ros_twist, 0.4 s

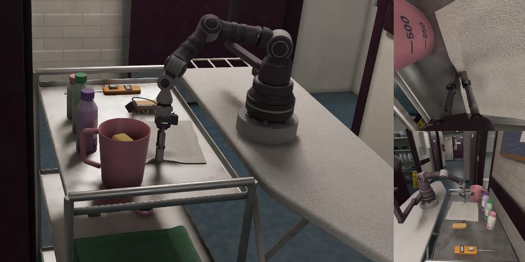R 324 63 864, 9 24 -97, -9 -97 -24, 8. Camera 759 1489 1677, -31 -84 -44, -95 30 9

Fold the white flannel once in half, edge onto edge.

twist: {linear: {x: -0.001, y: -0.006, z: 0.034}, angular: {x: 0.00, y: 0.00, z: 0.00}}
gripper: {position: 0.004}
